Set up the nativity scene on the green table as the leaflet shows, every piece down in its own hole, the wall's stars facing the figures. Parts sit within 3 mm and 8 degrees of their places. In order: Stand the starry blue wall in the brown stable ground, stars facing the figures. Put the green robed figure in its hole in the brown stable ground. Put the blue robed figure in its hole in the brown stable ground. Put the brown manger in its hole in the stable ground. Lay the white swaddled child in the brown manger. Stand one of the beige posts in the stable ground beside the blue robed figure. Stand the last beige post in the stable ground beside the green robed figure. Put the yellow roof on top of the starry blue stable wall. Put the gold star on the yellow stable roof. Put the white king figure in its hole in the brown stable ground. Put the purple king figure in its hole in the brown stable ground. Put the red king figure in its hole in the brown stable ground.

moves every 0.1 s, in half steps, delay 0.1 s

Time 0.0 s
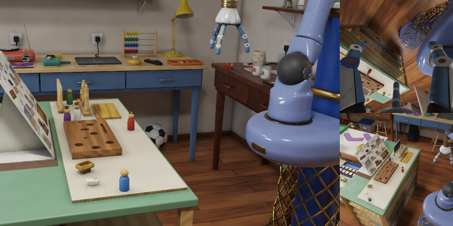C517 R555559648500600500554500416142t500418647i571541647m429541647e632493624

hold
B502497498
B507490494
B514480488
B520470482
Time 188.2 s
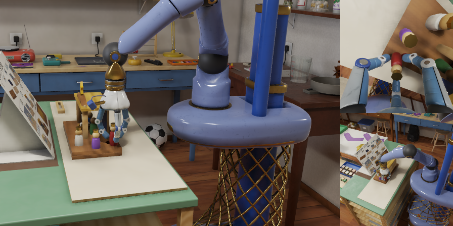C517 R461618560499600501468499595030t500475647i521512647m483510647e525506573

Rt500507497i491495496m507496496
Rt500502500i498499500m502499500
Rt500503501i497498501
Rt500503499i495497498m504498498
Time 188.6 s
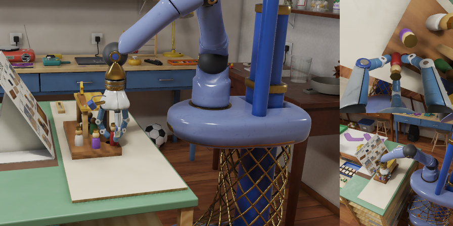C517 R461618560499600501468499595024t500478646i518511646m485508646e525506573

Rt500510496i487492493m512493493
Rt500514493i481489488m518489488
Ri483490489
Ri484490490m516491490
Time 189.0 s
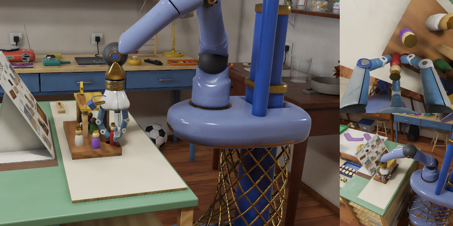C517 R461618560499600501468499595020t500479646i516509645m487507645e525506573

Ri484490491
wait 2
R500494500
R500490502
R495490506500496500500
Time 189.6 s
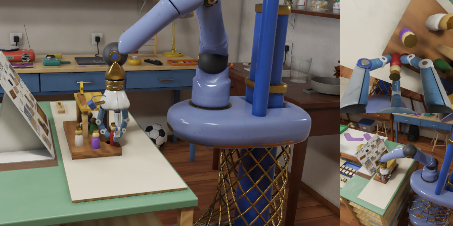C517 R461617560499600501468499595020t500479646i516509645m487507645e525506573

R491494509502494500500
R487496511504492500500
R485498513504490500500
R484500515504490502500
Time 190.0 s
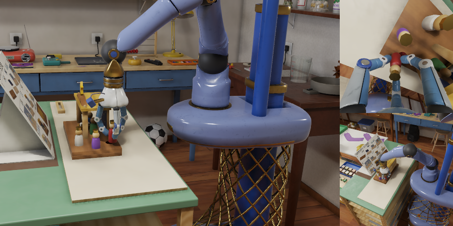C517 R459616561499600502465498594020t500479646i516509645m487507645e524506574

R486502515504490502500
R493502509
hold
hold
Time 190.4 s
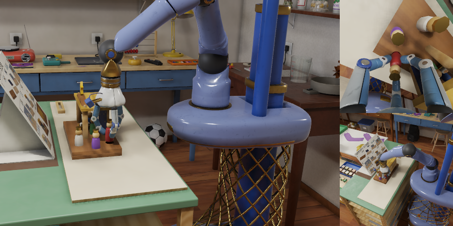C517 R457616564498600504459496591020t500479646i516509645m487507645e523506574

R502500500
hold
hold
R500502500
R502506502t500514493i485489491m516491491
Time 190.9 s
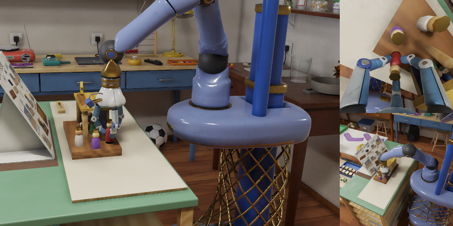C517 R457616564498600504459495591020t500479646i516509645m487507645e523506574

R502506502
R500504500
R500502500
hold
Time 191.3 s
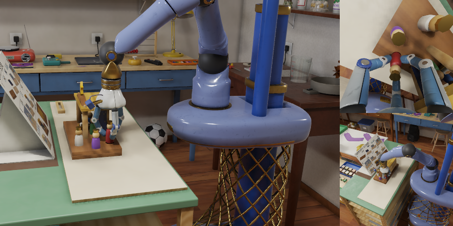C517 R457618564498600504459496591020t500479645i516509645m487507645e523506573

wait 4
R500502500
R500504500
R500506502
R500506502
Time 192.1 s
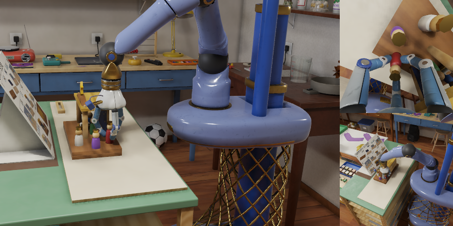C517 R457618564498600504459495591020t500479645i516509645m487507645e522507573

R500506500
R500508500
R500510500
R500508500
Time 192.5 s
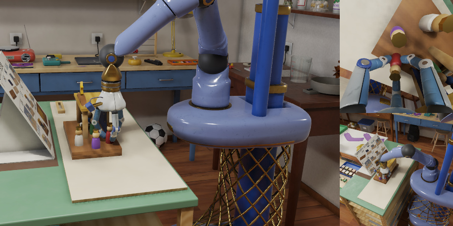C517 R457620564498600504459495591020t500479645i516509645m487507645e522507573

R500508500
R500508500
R500506500
hold
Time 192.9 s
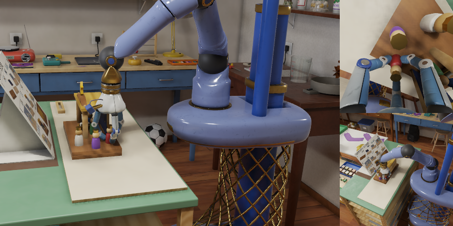C517 R457621564498600504459496591020t500480645i516509645m487508645e521508572

R500500500m515489491
hold
hold
hold
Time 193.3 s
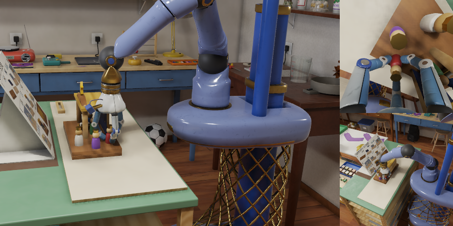C517 R457621564498600504459496591020t500480645i516509645m487507645e521508572

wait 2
R500500498t500508497i491494496m508494496
R500498498t500501500i499499500m501499500
R502496500t500499500i501500500m499500500
Rt500499500i501500500m499501500
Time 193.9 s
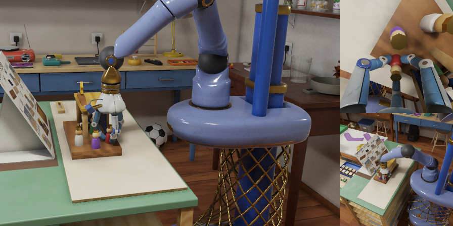C517 R457621564498600504459495591021t500479645i517510646m486508645e521508572

Rt500498499i501501499m499501499
Rt500498499i502501499m498501499
Rt500495500i505503500m492504500
Rt500495501m492504501
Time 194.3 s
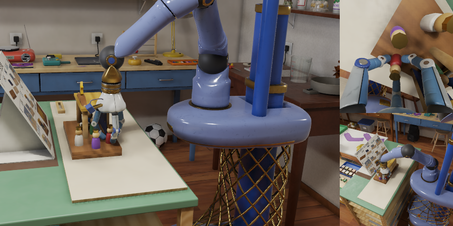C517 R457621564498600504459495591026t500477645i518511645m485509645e521507572

Rt500497501i504502501
R500496500t500499501m497502501
R500486500
R500472498m499501501
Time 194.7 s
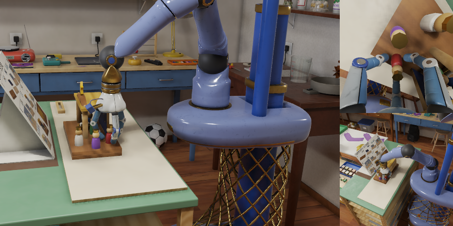C517 R457620564498600504459495591038t500472646i523513646m477513646e522507572

R504448498
R510424497
R525402492498500498500
R537392490
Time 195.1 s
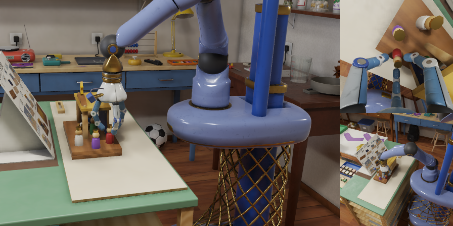C517 R458610564498600504459496591039t500472646i523514646m476514647e526502577

R543388488498500498500
R543392488498500498500
R537400490498500498500e535468556
R531416491498500498500
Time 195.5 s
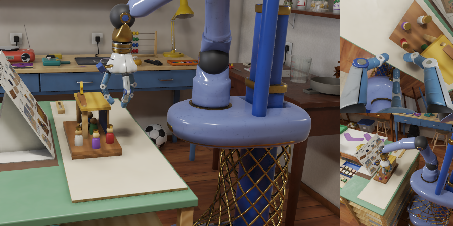C517 R466587561498600501459498591039t500472646i523514646m476514647e536492590

R525440492
R517462496
R506482497
R502494498500500498500
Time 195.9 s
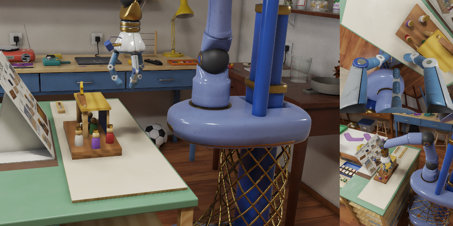C517 R472574560499600500459500591039t500472646i523514646m476514647e540488598

hold
hold
hold
hold
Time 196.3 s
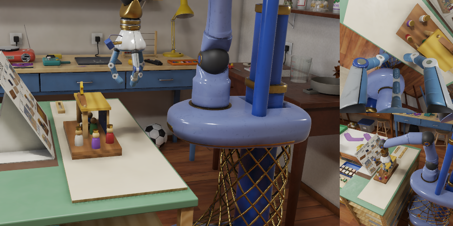C517 R472573559500600500459500591039t500472646i523514646m476514647e540488598

hold
hold
hold
hold
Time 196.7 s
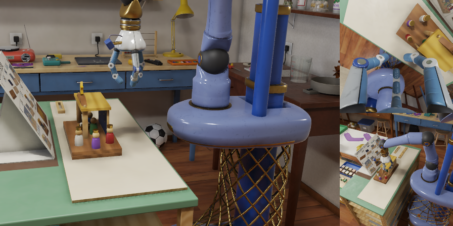C517 R472573559500600500459500591039t500472646i523514646m476514647e540488598

hold
